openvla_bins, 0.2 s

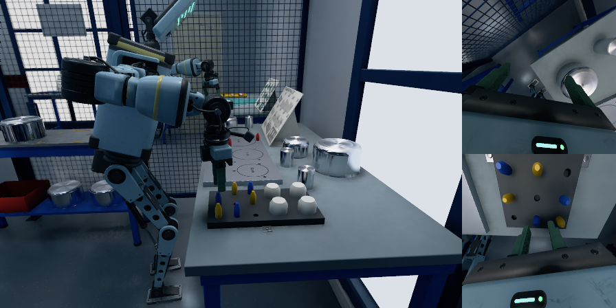R -32 83 693, 3 94 35, 31 32 -90, 35. L -124 -382 1690, 13 88 46, 73 22 -64, 110. Base. Camera 406, -1 -94 -34

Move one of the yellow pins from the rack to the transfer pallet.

127 151 105 128 128 128 82 128 128 128 128 128 128 255 128 128 128
